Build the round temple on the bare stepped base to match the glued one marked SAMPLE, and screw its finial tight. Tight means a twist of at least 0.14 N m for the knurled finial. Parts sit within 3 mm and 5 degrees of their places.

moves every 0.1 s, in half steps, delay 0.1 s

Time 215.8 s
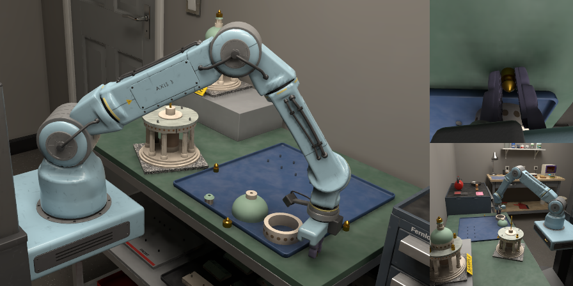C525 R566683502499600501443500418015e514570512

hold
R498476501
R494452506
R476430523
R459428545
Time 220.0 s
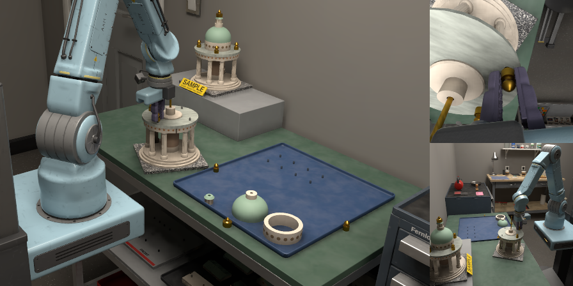C525 R469647604500600500443500418015e444532561

hold
hold
hold
R500500500500500500514
R500500500500500500510
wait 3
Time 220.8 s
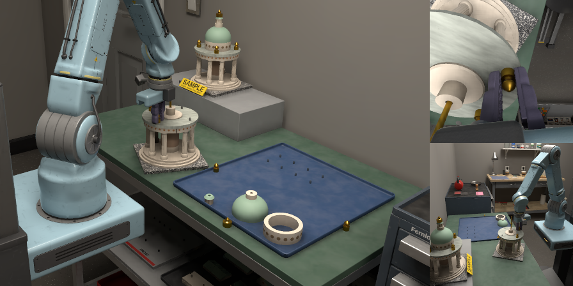C525 R469648604500600500443500418019e444532561

hold
hold
hold
R498490501
R499470503
R502440503
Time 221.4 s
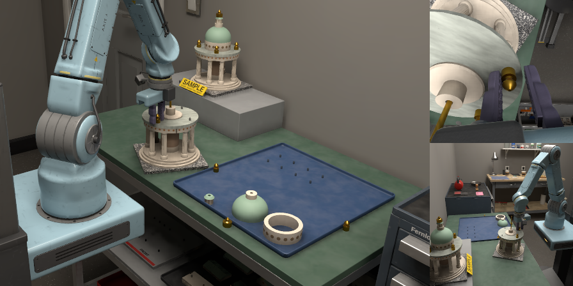C525 R469645604500600500443500418025e443531559

R507410500
R530412487500502500500
R566446463500504500500
R596488446500506500500
R605518438500506500500
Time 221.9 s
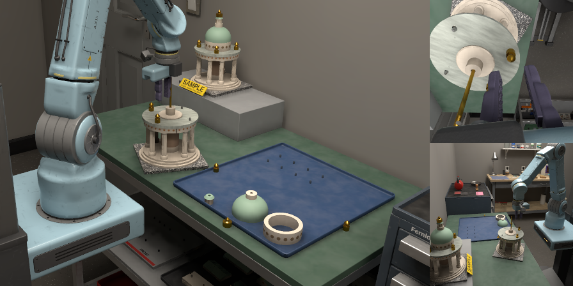C525 R478629599500600501442500419025e442527547

R606532435500506500500
R606536435500506500500
R605534434500506500500
R602532437500506500500
R602532440500508500500
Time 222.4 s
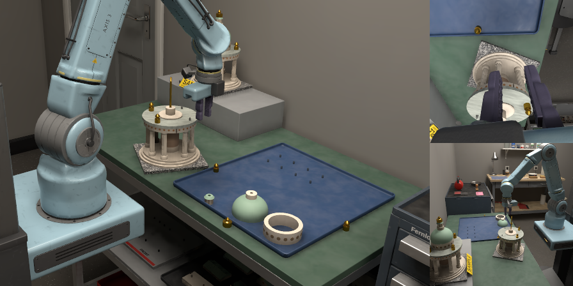C525 R509638579499600501437500423025e458531549

R602534437499508498500
R604538436499506498504
R600540441500506500500
R601540443500506500500
R602540440500506500497
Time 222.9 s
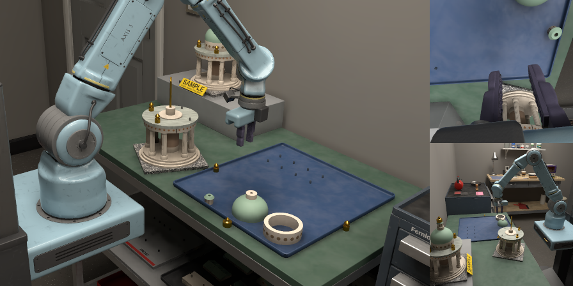C525 R534647564499600500432500426029e480541549

R599536439500508500500
R606534435499508498500
R605532438501506497500
R604534441502506499500
R606538440500506500500
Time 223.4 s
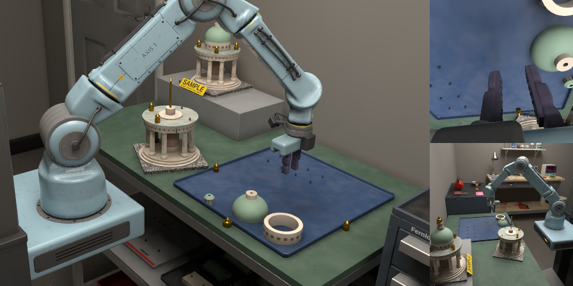C525 R562657546499600501428500431026e501557542

R603540442499506498500
R599540444499506498504
R595540444500506500500
R572540457502504499500
R541540478
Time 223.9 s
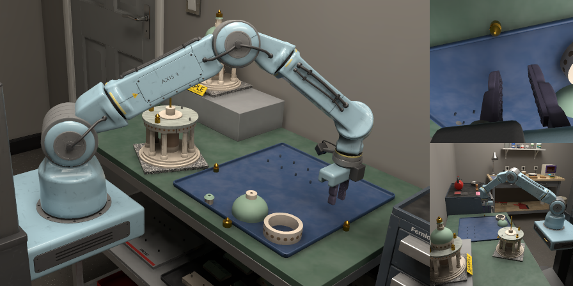C525 R588668530498600501424499435030e518580533

R516530495
R505512501499502498500
hold
R498500501500500500503
hold
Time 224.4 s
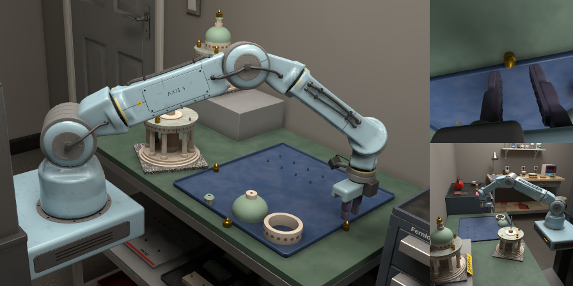C525 R592673528499600501424500435030e520584532

R500500500500500500495
hold
hold
hold
R500520500
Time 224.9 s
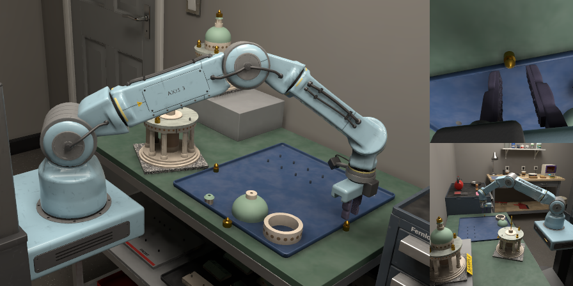C525 R592673528499600501424500435027e520584532

R500540500
R500548500
R498538501500500500494
R497524499
R497510499
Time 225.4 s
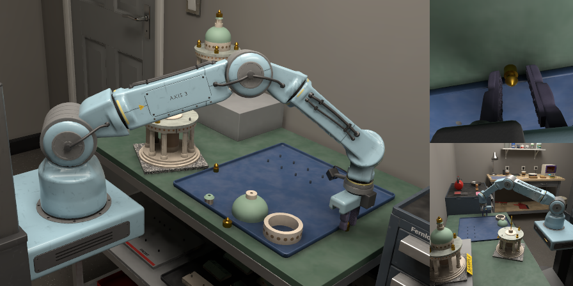C525 R592682528499600501424500435024e522590532

hold
hold
R500498500500500500480
hold
R500500500
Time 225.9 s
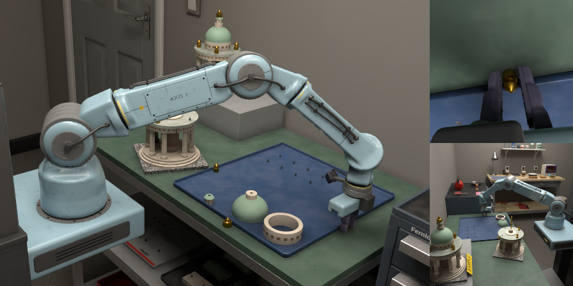C525 R591682528499600501424500435015e522589532

hold
hold
hold
R498478501
R494456506
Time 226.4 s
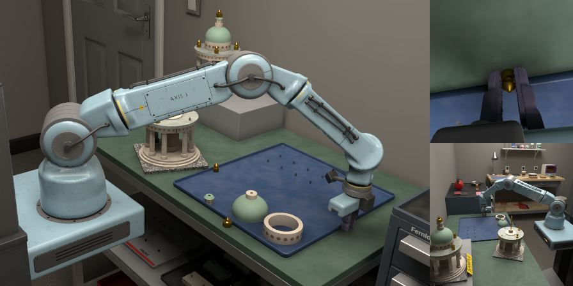C525 R591682528499600501424500435014e521588532

R470450532500504500500
R443458561500508500500
R426462579500510500500
R419466583500512500500
R418472585498512501500e444438551
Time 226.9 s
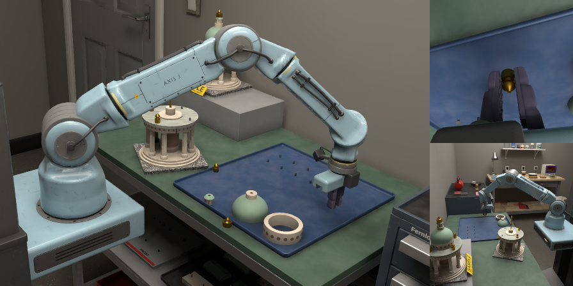C525 R577670544500600501419501441014e510571544

R417472588498510501500e442446551
R418472590501510502500
R423472590501512502500
R425472589500512500500
R421472591500512500500
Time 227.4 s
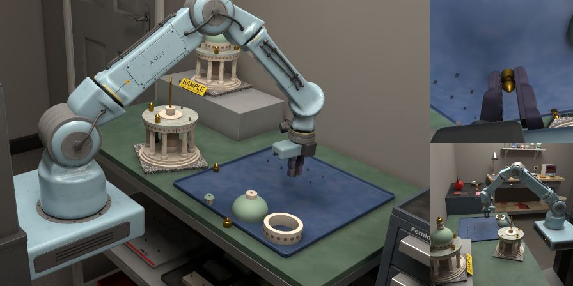C525 R558663566500600501414500449014e494558558

R418472590500512500500
R424474584500510500500
R422472588501510502500
R421472591501512502500
R415470592500512500500
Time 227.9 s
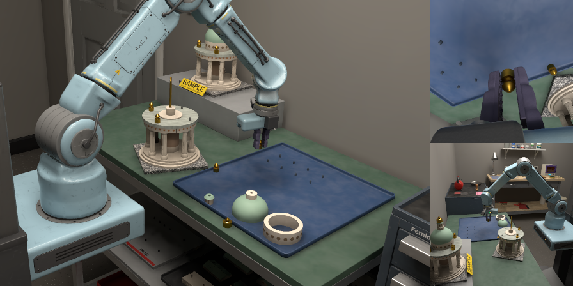C525 R534654593500600501408500460014e476551570

R413472588500512500500
R413474588500512500500
R417476588498510501500
R416474589500510500500
R416472586500512500500
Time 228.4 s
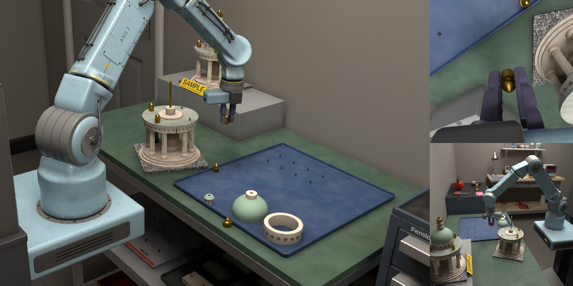C525 R512647618500600501405500470014e457548580

R420470584501512502500
R418472578501510502500
R414474539500510500500
R416482499500510500500
R442504485500508500500
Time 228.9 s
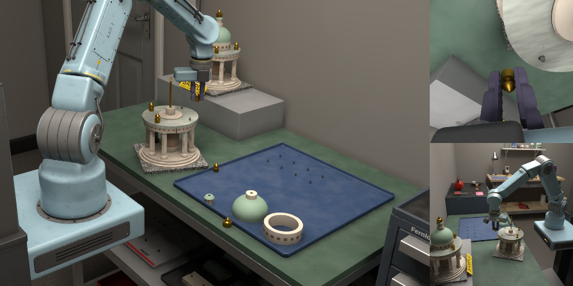C525 R489640632500600501402500480014e441545582

R472524491500504500500
R492522498
R497506499
hold
hold
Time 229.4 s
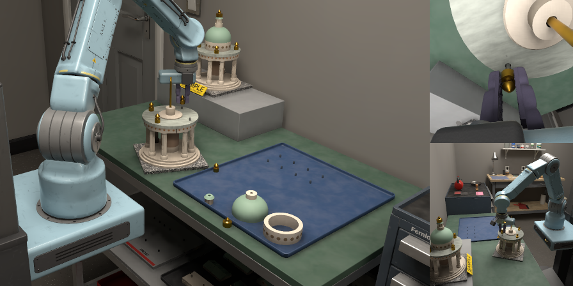C525 R485644631500600501402500482014e440545582

R499502498
R499506498
R502510499
R502510499
R500510500
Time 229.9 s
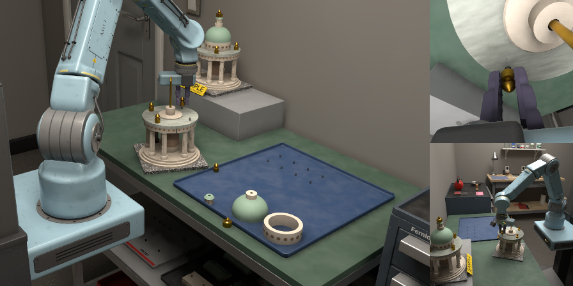C525 R485645631500600501402500482014e440546583

R498510501
R498510501
R500510500
R500508500
hold
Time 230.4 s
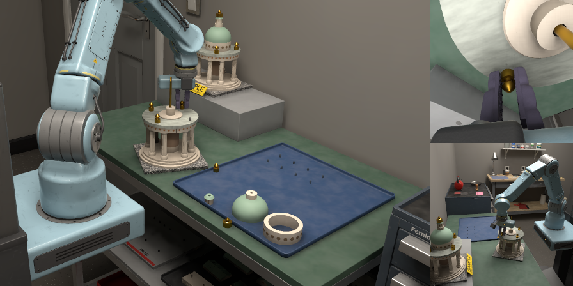C525 R485648631500600501402500482014e440547584

hold
R500500500
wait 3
R500500500500500500514
R500500500500500500510
hold
hold
R502494499
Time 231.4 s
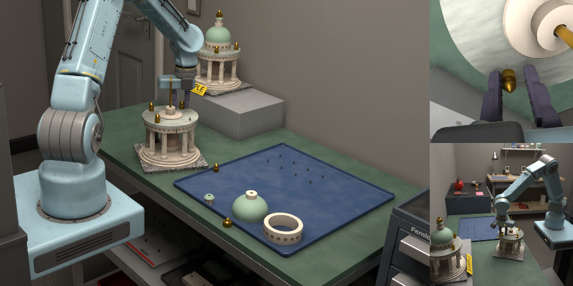C525 R485648631500600501402500482024e440547584

R504476500
R506450499
R502424499
R505410492500496500500
R519410477504490502500
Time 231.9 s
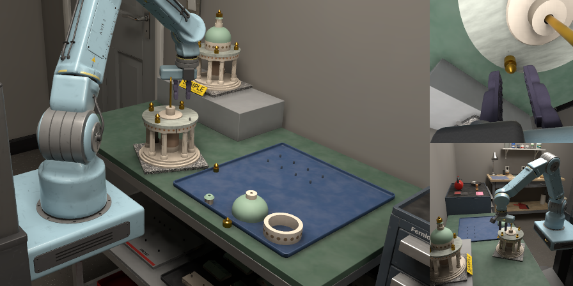C525 R486635630500600501402500482024e438541577

R538442459508482502504
R551506444512474505500
R554558438515470505500
R555578433515470505500
R552576430513470506500
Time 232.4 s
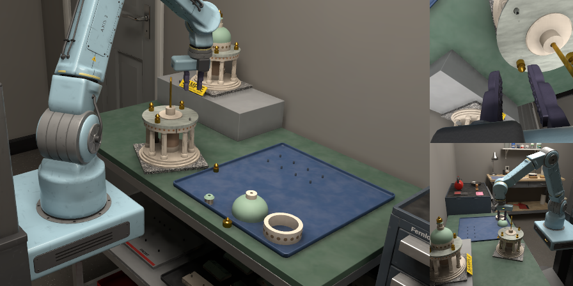C525 R497633617495599511408500461028e450537567

R552576430514470508500
R550576436512472509500
R545580443509474507500
R538586459508480505500
R529592471505488504500
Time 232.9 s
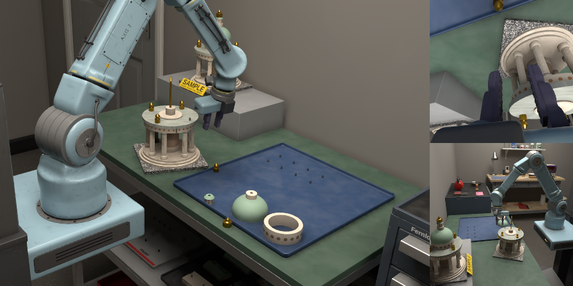C525 R510655600485597519421500439028e473545564

R519582484504494502500
R506564494
R498538501
R497518502
hold
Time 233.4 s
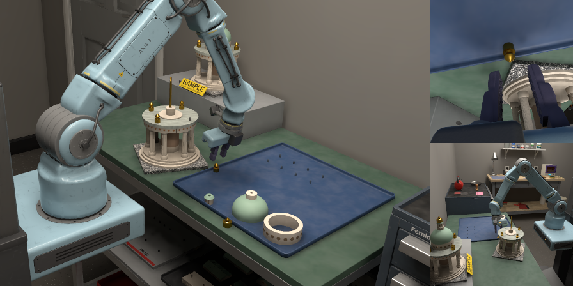C525 R513672597483596521424500435028e483554566

hold
hold
R499518498
R497538495
R495546496
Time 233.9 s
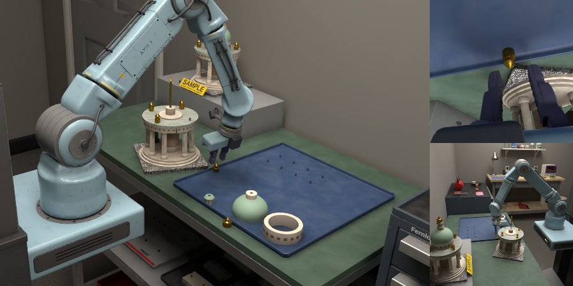C525 R513676596483596521423500436028e486556567

R496538500500498500493
R497522499
R497508499500500500500
R496500498
hold
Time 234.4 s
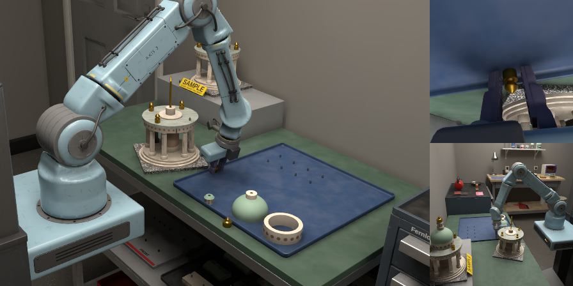C525 R512681596483596520424500435021e489559568

hold
R500500500500500500479
hold
hold
hold
hold
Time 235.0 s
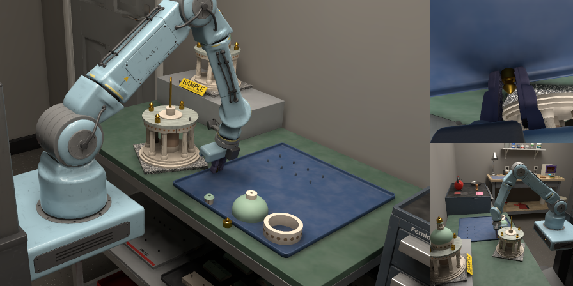C525 R512681596483596520424500435014e489559568

hold
hold
hold
R501480502
R499456503
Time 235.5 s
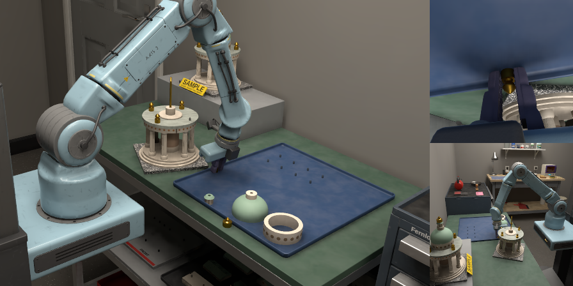C525 R512680596483596520424500435014e488558568

R492430507
R481412511
R461400525
R445400537
R442404539
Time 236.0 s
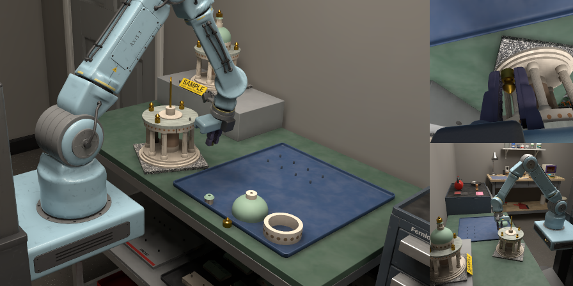C525 R504656602483596521424500435014e470543564

R443408538
R448426538
R456452535
R472490523
R488520507
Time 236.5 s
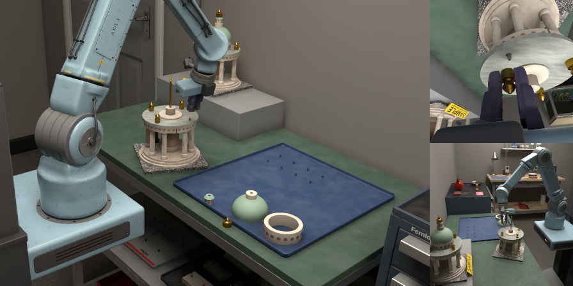C525 R492641611483596520424500435014e456536561

R498522501
hold
hold
hold
R501506497
R500510493
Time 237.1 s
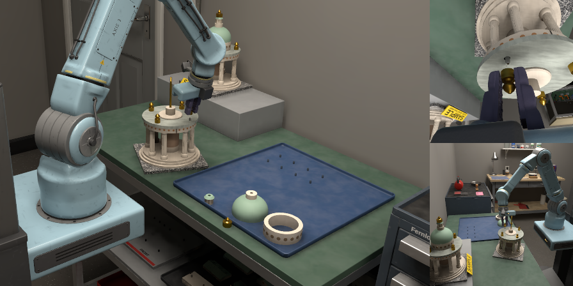C525 R492643611483596520424500435014e457537563

hold
hold
hold
R502502499
R502506499
R502508499
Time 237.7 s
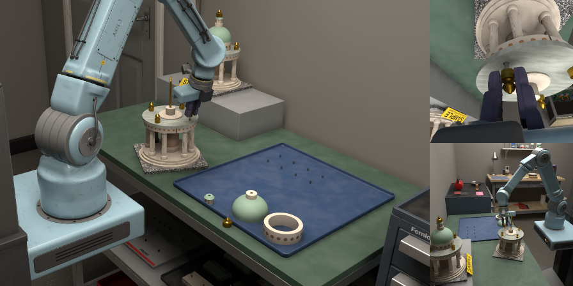C525 R492645610483596520424500435014e458537563

R500510500
R500510500
R500510500
R500508500
hold
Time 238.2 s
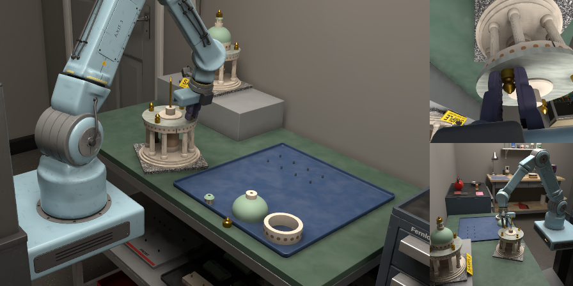C525 R492648610483596520424500435014e459538564

hold
R500500500498500501515
R500500500498500501510
R500500500500500500500
hold
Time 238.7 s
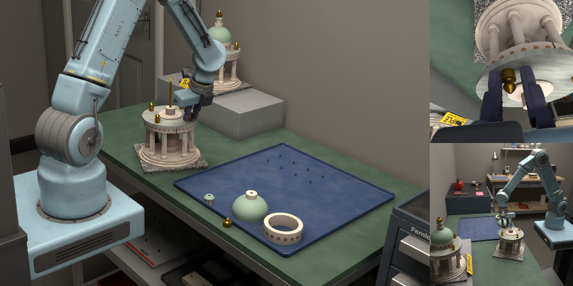C525 R492648610482596520424499435024e459538564

R500498500
R505482497
R513468490
R527472463504492502500
R541490436506484506500
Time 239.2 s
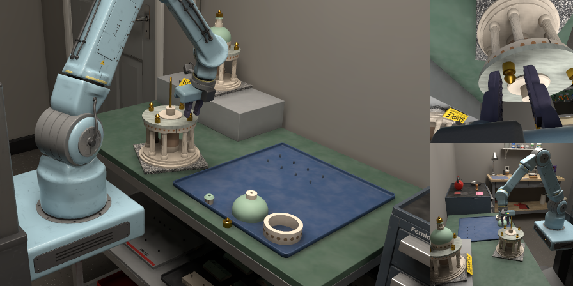C525 R495643606481596521425500433024e459536560

R551510414508480509500
R554524406508478509500
R556528402509476511500
R556526402509476511500
R559524396509476511500
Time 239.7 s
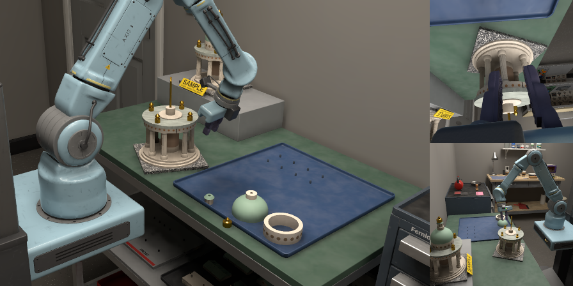C525 R509648581468592523441500419024e475539550

R558522394506476510500
R562524392504476511500
R559524396505476513500
R558526394505476513500
R558528394504476511500
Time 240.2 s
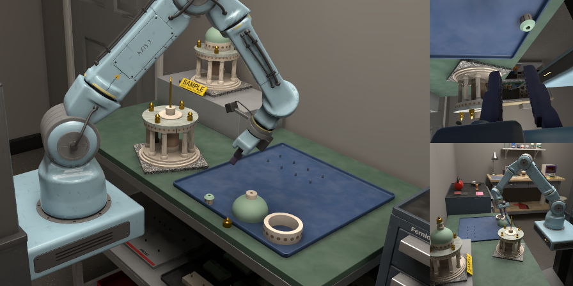C525 R524654552453586520460500408024e494549537

R558528398504476511500
R559526400503476512500
R563526398503476512500
R562526396503476512500
R556528402502478511500
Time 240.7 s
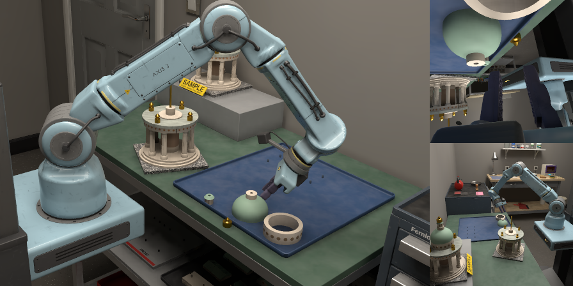C525 R540661523440579511482500402024e511566523

R545530418501482509500
R525536453500488507500
R509538481
R501524497
hold
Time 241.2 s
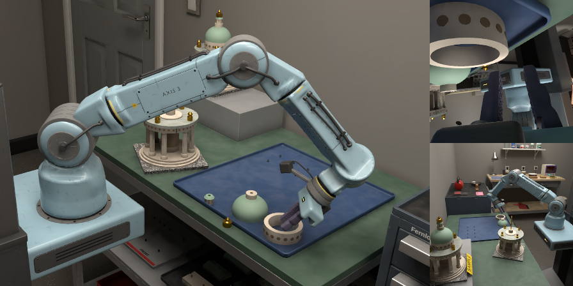C525 R546670511435576505492500400024e518578517

hold
hold
hold
R500518500
R503538501
R501544502
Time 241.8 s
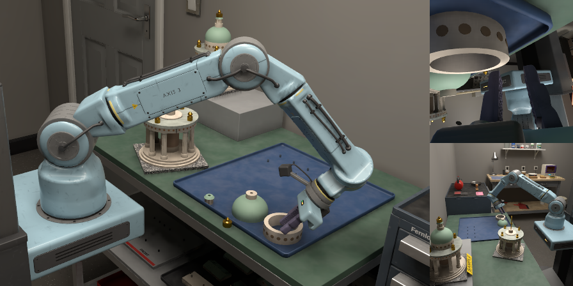C525 R547674511435576505492500400024e519581518

R498536501500500500493
R497522499
R501506497
R500500496500500500483
R499500498
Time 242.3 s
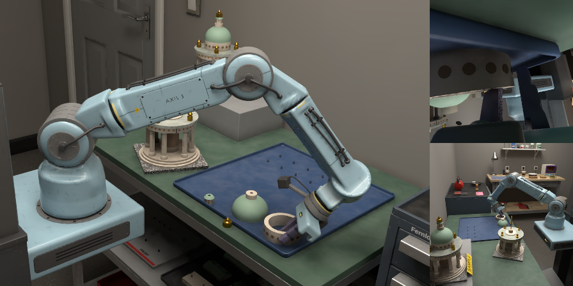C525 R546679511435576505492500400012e521584517

hold
hold
hold
hold
R500478500
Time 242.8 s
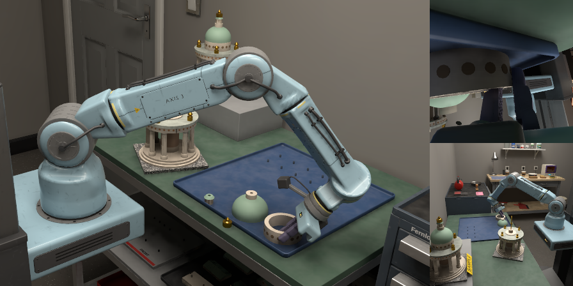C525 R546679511435576505492500400011e521584517

R499450503
R491418512
R478402529
R458410555
R441424577
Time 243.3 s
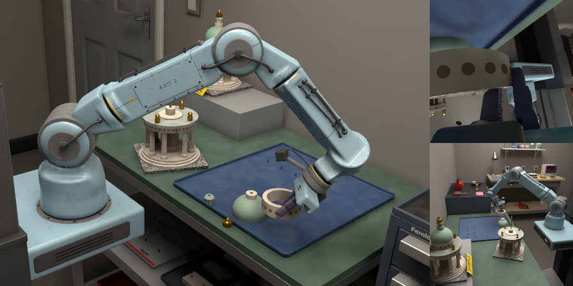C525 R541658517435576505492500400011e512567521

R432440586
R429446588
R428452591
R427452596
R428448594
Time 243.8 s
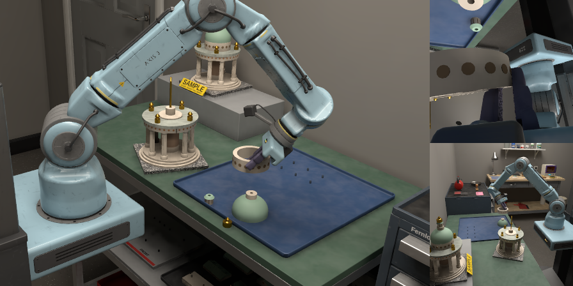C525 R523644542435576505492500400011e496550533

R429444588
R430442586
R430440586
R432444586
R433448591
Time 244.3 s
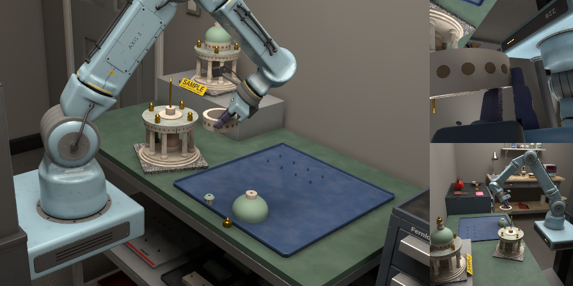C525 R504628566435576505492499400011e478538540

R432448593
R430446594
R432446593
R431448596
R432452593
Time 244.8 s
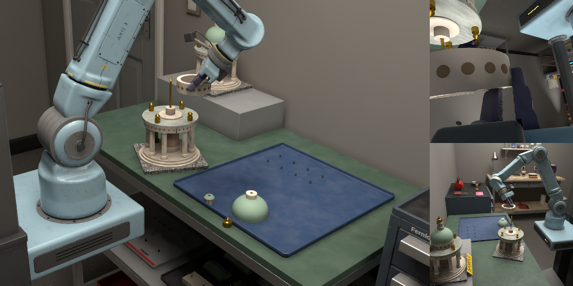C525 R486614592435576505492499400011e465533546

R431462587
R445496567
R461534548
R482558529
R497568511
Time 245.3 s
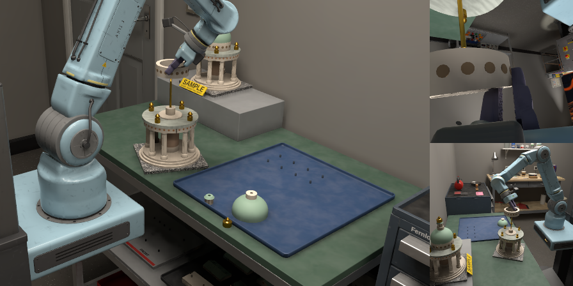C525 R473616609435576505492499400011e462534553

R503572501502500499500
R499574498
R497572499
R499570498
R502558499
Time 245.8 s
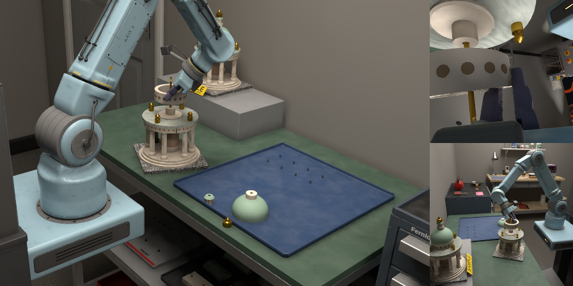C525 R473636609435576505492500400011e469541561

R501544497
R499524498
hold
hold
hold
hold
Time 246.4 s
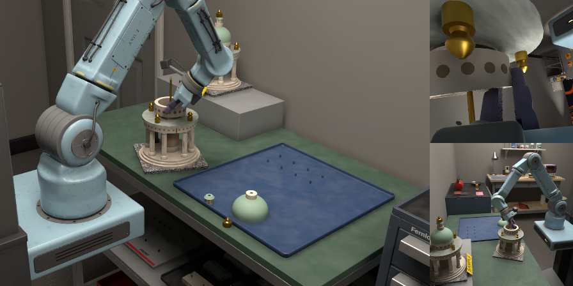C525 R473642609435576505492500400011e471543563

R500502500
R500508500
R500510500499500498500
R500512500
R499512498
R499510498
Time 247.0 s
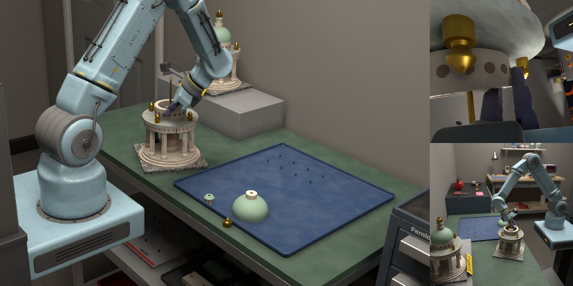C525 R473645608436576505492500400011e472544564

R500506500
hold
R500500500
hold
hold
hold
